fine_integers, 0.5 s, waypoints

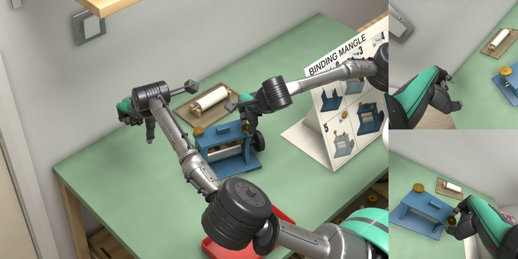R 563 38 953, 0 0 -100, 91 -42 0, 13, tips 15 27 124, 16 65 126, 7 45 63, -10 41 57, -22 41 51. L 684 276 1012, 0 0 -100, -96 29 0, 32, tips 15 -15 124, 15 -79 125, 6 -44 74, -10 -40 66, -22 -39 60. Base. Camera -108 850 1967, 52 -49 -70, -68 -74 1
56342,3838,95330,26459,16931,-68,1308,1535,2678,12414,1562,6496,12557,677,4476,6323,-1005,4132,5665,-2152,4131,5138,68447,27632,101210,18688,-25226,-29,3195,1510,-1456,12414,1483,-7947,12519,636,-4356,7383,-979,-3992,6644,-2152,-3895,5996,0,0,0

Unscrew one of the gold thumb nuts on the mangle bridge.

56318,3825,95401,25209,18742,-82,0,1622,3688,12226,1716,5310,12243,677,4520,6301,-998,4347,5549,-2123,4165,5094,68430,27640,101219,18689,-25227,-26,3187,1515,-1466,12419,1481,-7953,12516,586,-4339,7433,-995,-4011,6604,-2131,-3897,6005,9,2,0
